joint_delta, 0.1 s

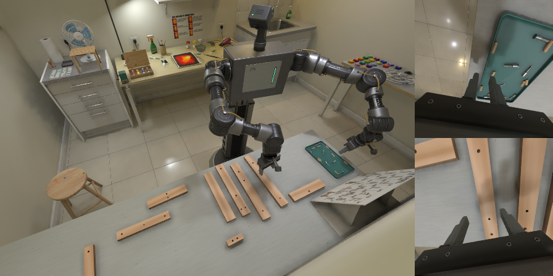R joints 85 15 -101 89 -71 -2 -31, 530 -84 101, 0 12 -99, 25 -96 -12, 70. L joints 90 44 -125 70 -67 23 -54, 500 454 57, -25 -11 -96, 17 -98 6, 23. Torso joints 785. Base. Camera 1021 -526 975, -67 15 -73, 24 97 -2

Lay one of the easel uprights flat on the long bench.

R496445427451511491547500 L500499500501500500501500 B500500500
